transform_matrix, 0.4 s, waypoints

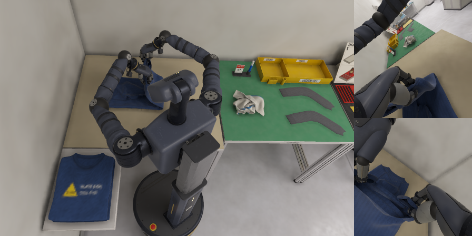R 654 -237 199, 2 3 -100, 63 78 3, 0, tips 16 41 123, 22 57 125, 4 55 125, -12 51 122, -28 52 110. L 501 -131 199, 0 0 -100, 48 88 0, 2, tips 16 -42 123, 22 -58 126, 3 -59 125, -13 -54 122, -28 -54 109. Base. Camera -376 408 1338, 41 -39 -82, -60 -80 9
right matrix: -0.778 0.627 0.021 0.654 0.628 0.778 0.027 -0.237 0.001 0.035 -0.999 0.199; gripper: 0.000; thumb: 0.016 0.041 0.123; index: 0.022 0.057 0.125; middle: 0.004 0.055 0.125; ring: -0.012 0.051 0.122; little: -0.028 0.052 0.110
left matrix: -0.876 0.483 0.001 0.501 0.483 0.876 -0.003 -0.131 -0.002 -0.002 -1.000 0.199; gripper: 0.002; thumb: 0.016 -0.042 0.123; index: 0.022 -0.058 0.126; middle: 0.003 -0.059 0.125; ring: -0.013 -0.054 0.122; little: -0.028 -0.054 0.109
base: 0.000 0.000 0.000

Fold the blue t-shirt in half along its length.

right matrix: -0.778 0.627 0.024 0.663 0.628 0.778 0.028 -0.224 -0.001 0.037 -0.999 0.193; thumb: 0.017 0.059 0.115; index: 0.020 0.045 0.121; middle: 0.004 0.050 0.122
left matrix: -0.876 0.482 0.001 0.510 0.482 0.876 -0.001 -0.117 -0.001 -0.001 -1.000 0.192; gripper: 0.000; thumb: 0.018 -0.057 0.116; index: 0.021 -0.046 0.121; middle: 0.004 -0.054 0.123; ring: -0.013 -0.053 0.121
base: 0.000 0.000 0.001
